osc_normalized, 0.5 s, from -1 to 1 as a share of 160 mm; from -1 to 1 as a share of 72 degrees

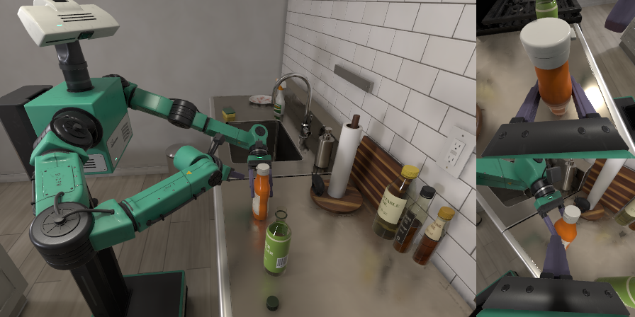R 492 -99 1084, 59 54 -60, 70 -72 4, 0. L 571 -79 989, -4 -81 -58, -100 5 0, 50. Camera 411 -771 1563, 9 85 -52, 99 -11 1

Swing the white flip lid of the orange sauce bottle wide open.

[0.098, 0.117, -0.023, 0.022, 0.004, -0.014, 1.00, 0.000, 0.001, 0.000, 0.000, 0.000, 0.000, 0.00]
